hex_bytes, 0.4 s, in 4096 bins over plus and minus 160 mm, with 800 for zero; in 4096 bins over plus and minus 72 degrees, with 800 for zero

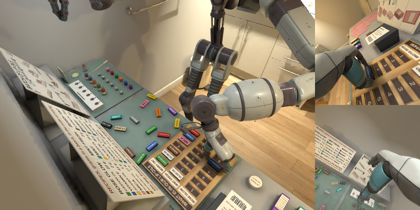R -277 235 711, 0 100 0, -71 0 -70, 119, tips 21 -13 152, 30 130 154, 6 130 155. L 204 730 376, 0 100 0, -68 0 74, 33, tips 22 -21 153, 22 -94 154, 9 -56 79. Camera 782, -3 71 70, 100 4 0

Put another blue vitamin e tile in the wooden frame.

7FF8008008008008000008008008008008008008008008007FE80083C800800800D8E800800800800800800800800800
